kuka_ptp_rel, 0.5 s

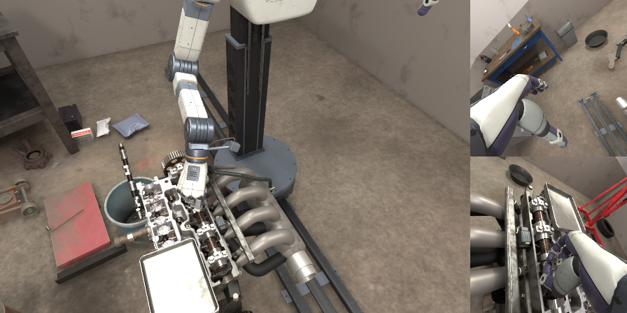R joints -11 17 14 101 2 -61 31, 433 -443 738, 0 0 -100, 80 -59 0, 1, tips 18 34 106, 19 56 108, 6 44 64, -10 42 57, -21 40 52. L joints 88 3 -49 77 40 -110 50, 626 -11 1258, 0 0 -100, -100 0 0, 96, tips 15 12 123, 21 -106 124, 4 -106 125, -13 -107 122, -28 -104 102. Torso joints 751. Base. Camera 921 -562 1474, -61 29 -74, 44 90 -1

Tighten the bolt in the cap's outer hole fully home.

R: PTP_REL {A1 -0.98, A2 28.63, A3 -15.80, A4 -10.97, A5 57.61, A6 18.32, A7 -52.63}
R: GRIP(3.6)
R: SET_thumb({thumb_x 0.0, thumb_y -0.2, thumb_z -0.2})
R: SET_index({index_x 0.0, index_y 2.3, index_z -0.1})
R: SET_middle({middle_x 0.0, middle_y -0.5, middle_z 2.0})
R: SET_ring({ring_x 0.2, ring_y -0.9, ring_z 1.5})
L: PTP_REL {A1 -0.15, A2 0.21, A3 0.06, A4 0.10, A5 0.03, A6 0.10, A7 -0.08}
SET_base({forward -0.2, left 0.1, turn_left -0.05})
